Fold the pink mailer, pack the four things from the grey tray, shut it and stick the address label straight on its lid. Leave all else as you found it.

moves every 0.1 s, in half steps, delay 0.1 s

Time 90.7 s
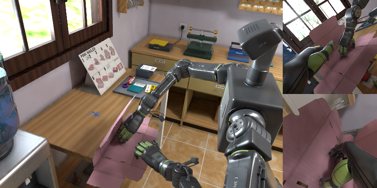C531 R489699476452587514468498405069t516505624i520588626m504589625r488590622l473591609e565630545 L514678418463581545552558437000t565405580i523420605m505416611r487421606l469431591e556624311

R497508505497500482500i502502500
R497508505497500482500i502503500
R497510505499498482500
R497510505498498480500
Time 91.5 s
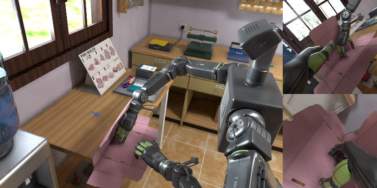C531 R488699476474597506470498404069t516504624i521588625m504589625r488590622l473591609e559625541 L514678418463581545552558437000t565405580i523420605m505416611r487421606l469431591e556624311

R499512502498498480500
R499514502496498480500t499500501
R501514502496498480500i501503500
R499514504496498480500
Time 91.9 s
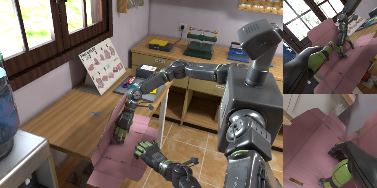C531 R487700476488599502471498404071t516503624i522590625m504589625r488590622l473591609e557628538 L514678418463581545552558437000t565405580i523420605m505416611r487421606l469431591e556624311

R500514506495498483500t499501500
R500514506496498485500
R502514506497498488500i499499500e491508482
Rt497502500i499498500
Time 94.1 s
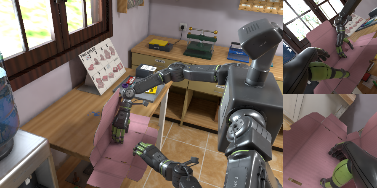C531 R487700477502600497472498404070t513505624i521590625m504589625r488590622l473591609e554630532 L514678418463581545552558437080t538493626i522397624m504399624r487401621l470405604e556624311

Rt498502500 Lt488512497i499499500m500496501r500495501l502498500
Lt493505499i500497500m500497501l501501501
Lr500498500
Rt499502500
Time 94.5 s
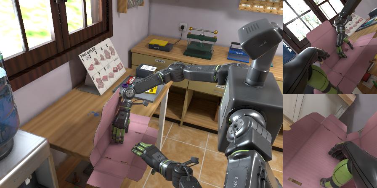C531 R487700477501600497472498404069t513505624i521590625m504589626r488590622l473591609e554630532 L514677418463581545552558437096t516512623i521395624m504394625r487394622l472396603e556624311

hold
Rt499501500
Rt500501500m499501500
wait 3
Rt501501501m499501501
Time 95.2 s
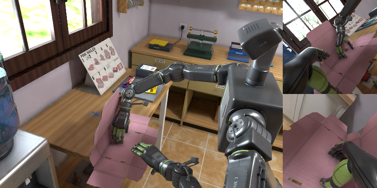C531 R487700477502600498472498404070t513505624i521590625m504589625r488590622l473591609e554630532 L514678418463581545552558437096t515512623i521394624m504393625r487393622l472396602e556624311

hold
hold
Rt502501500
Rt502500500
Rm499502501
hold
Rt502500500
hold
Rt503500500
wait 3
Rt503500500
hold
Rt504500500m498503501
hold
hold
Rt504499501
hold
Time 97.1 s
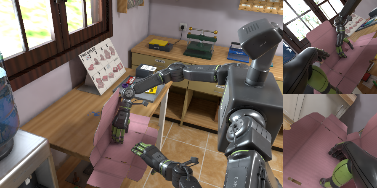C531 R486700477502600498473498404070t514505624i521590625m504590625r488590622l473591609e554630531 L514678418463581545552558437096t515512623i521394624m504393625r487393622l472396602e556624311

hold
hold
Rt504499500m500502501
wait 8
Rt504498500
L501500504t500492501i500506501m500505500r500505500l500503502
L510508514503498503500t500484501i500516501m500512500r500512500l501509504
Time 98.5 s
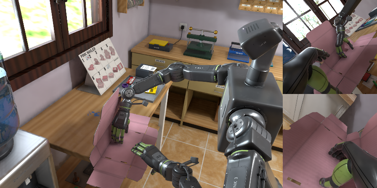C531 R486700477501600498473498404070t515505625i521590625m504590625r488590622l473591609e553630531 L514678418463581545552558437096t515512623i521394624m504393625r487393622l472396602e556624311

L520518525506494507500t500489501i500515501m500512500r500512500l501509504
Rt503499500 L526532538511490509500t500493500i500505500m500511500r500511500l500507503
L529544550515486514500t500497500i500502500m500505500r500505500l500504502
L527552550517484516500t500496500m500499500r500503500
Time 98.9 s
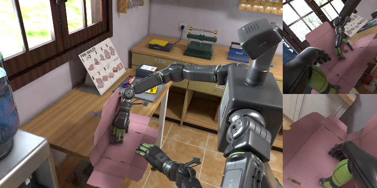C531 R486700477501600498473498404070t516504624i521590625m504589625r488590622l473591609e553630531 L517682423458578547552563442076t515498624i521410626m504407625r488407622l472405607e554633314

L522556546517484516500t500491501i500505500m500501500
Rt502499500 L508562541512486513500t500499500i500501500m500502500
L495564539510486512500t500502500m500503500l500501500
L481554537507488508500
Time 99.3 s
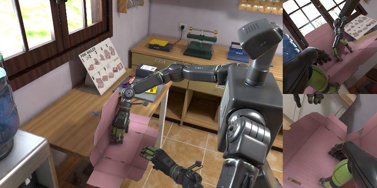C531 R486700477501600498473498404070t516504624i521590625m504590625r488590622l473591609e553630531 L520694433444566550550575456066t515492625i521412625m504409625r488410622l472408608e556655325

L474540533506492507500i500499500
L469522530503496503500
L469508528501498502500e481514528
L473500520
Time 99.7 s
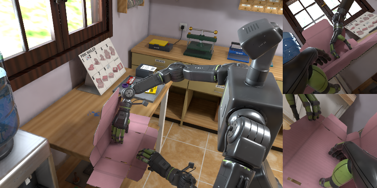C531 R486700477501600498472498404070t516504624i521590625m504590625r488590622l473591609e553630531 L515703440438561549548579463070t515495624i521411625m504410625r488410622l472409608e556666335

Rm500501501 L481498514
L490498507
Rt501499500
hold
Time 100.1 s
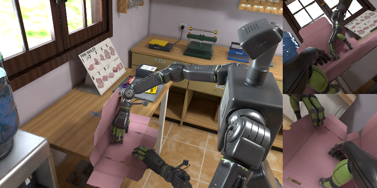C531 R486700477501600498472498404070t516504624i521590625m504590625r488590622l473591609e553630531 L510703443437561549548579463070t515495624i521411626m504410625r488410622l472409608e553667338

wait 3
L502500501
hold
hold
Rt500499500 L502498499
hold
hold
L504492501
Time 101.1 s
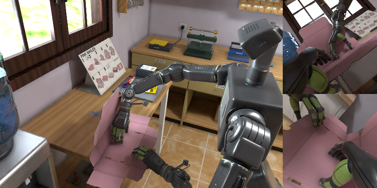C531 R486700477501600497472498404070t515504624i521590625m504590625r488590622l473591609e554630532 L510703443437561549548579463070t515495624i521411626m504410625r488410622l472409608e553667338

L506484498499500498500
L506474498497500497500
L506466500497500497500
L502462501497500497500
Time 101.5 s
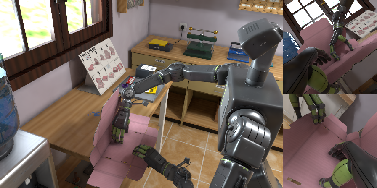C531 R486700477501600497472498404070t515504624i521590625m504590625r488590622l473591609e554630532 L511699442438563548550578462071t515496624i521411626m504410625r488410622l472409608e553666337

L501462502497500497500
L495462504497500497500
L488462503497500497500t499497500
Rm500501500 L485464504496500495500
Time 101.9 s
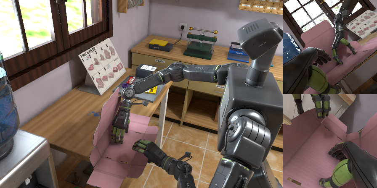C531 R486700477501600497472498404070t515504624i521590625m504590625r488590622l473591609e554630532 L511692443440565547552576460074t515499624i521411625m504410625r488410622l472409608e552663335

L483466507494500493500t499494501
R509518504 L478466511493500492500t499493501e467482508
Rt499500501m500500501 L474468512493500492500t499492501
L472472512491500490500t500491501
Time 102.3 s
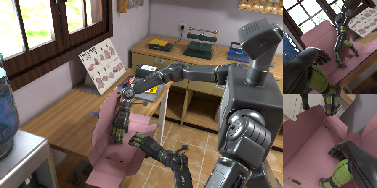C531 R486699476502600498472499404071t515504624i521590625m504590625r488590622l473591609e553629531 L506685444444570544556571458075t515500624i521411625m504410625r488410622l472409608e547660336

Rm501500501 L470476513491500490500t500490501
L469480515493500492500
L467484514493500492500t500489500
L465488514493500492500t500488500
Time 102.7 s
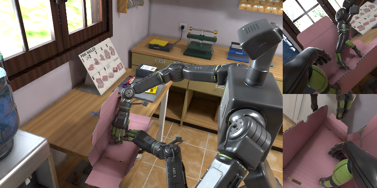C531 R486700476502600498472499404070t515505625i521590625m503590625r488590622l473591609e553629531 L500682446449576540561565454074t514500624i521411625m504410625r488410622l472409608e541657338

Rt499499499 L465492516493500492500t500488500
L465498516491500490500t501489500
R511514503499498498500 L465502516491500490500t501489500e467478522
Rm502500501 L465508514493500490500
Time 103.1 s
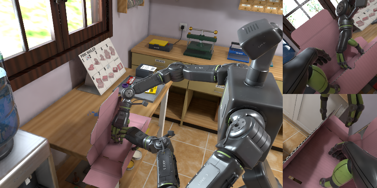C531 R486700477501600498472498404070t515505624i521590625m503590625r488590622l473591609e553630532 L493682448455582535565557450071t514496624i521411625m504410625r488410622l472409608e535654342

R509514504m502499501 L464512513493500490500
L472512510494500493500
Rt500498500 L481510507494500495500t501493501
L491508505
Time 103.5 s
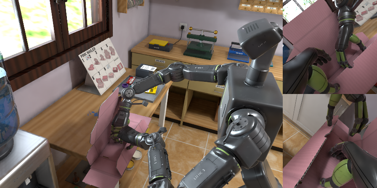C531 R486700477501600498472498404070t515505624i521590625m504590625r488590622l473591609e554630532 L487684450461587531568550447068t515493624i521411625m504410625r488410622l472409608e529650345

hold
Lt500495500
Rt501498500 Lt500496500
hold
L505494496504502505500t500497500
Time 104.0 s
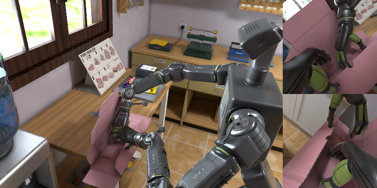C531 R486700477501600497472498404070t515504624i521590625m504590625r488590622l473591609e554630532 L486684451461587530569549447067t515493625i521411625m504410625r488410622l472409608e529650346

Rm501499500 L514486490507506508500
L528484481512506513500t499498500
L543488477513504517500
L553500476513504517500t498499500
